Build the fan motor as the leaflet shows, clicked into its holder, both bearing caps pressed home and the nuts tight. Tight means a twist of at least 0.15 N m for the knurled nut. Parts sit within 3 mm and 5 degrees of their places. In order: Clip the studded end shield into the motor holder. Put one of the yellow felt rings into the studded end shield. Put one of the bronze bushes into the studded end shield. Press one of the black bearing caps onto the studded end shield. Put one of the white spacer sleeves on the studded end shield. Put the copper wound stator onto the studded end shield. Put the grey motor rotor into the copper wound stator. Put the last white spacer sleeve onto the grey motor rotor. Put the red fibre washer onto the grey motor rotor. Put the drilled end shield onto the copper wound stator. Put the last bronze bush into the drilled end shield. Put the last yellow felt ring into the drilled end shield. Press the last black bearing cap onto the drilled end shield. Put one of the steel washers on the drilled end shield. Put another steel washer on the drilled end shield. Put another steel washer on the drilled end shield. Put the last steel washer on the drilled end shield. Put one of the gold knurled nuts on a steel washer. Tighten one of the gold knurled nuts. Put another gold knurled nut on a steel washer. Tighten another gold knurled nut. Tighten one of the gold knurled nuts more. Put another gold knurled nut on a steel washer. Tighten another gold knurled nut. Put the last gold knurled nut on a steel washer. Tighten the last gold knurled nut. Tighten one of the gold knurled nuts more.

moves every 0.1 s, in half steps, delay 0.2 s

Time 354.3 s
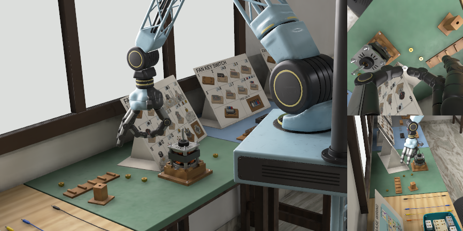C517 R475641664500600501401500485007t500483658i530600674m500514660r470600674e534480623

R566494545500486500500
R568500544500486500500e549498526
R565516541499492498500e538508531
R555532534
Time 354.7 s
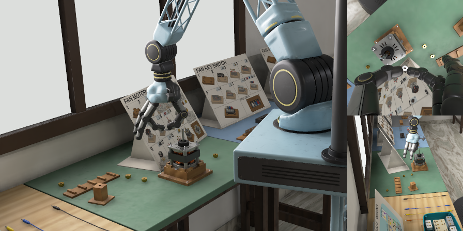C517 R490639674500600500403500474007t500483658i530600674m500514660r470600674e545479627

R534540522
R517534508
R505522502
hold
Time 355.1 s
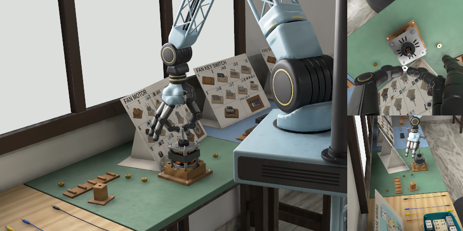C517 R500646680500600499404500472007t500483658i530600674m500514660r470600674e547483634

hold
hold
R497502499
R497504499
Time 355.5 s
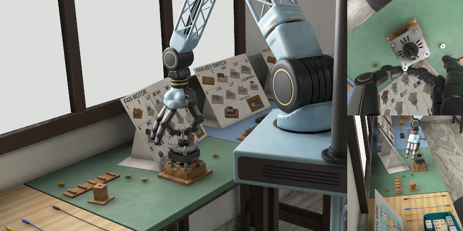C517 R500648680500600500404500472007t500483658i530600674m500514660r470600674e547483634

R499506498
R500506500
R500506500
R500506500
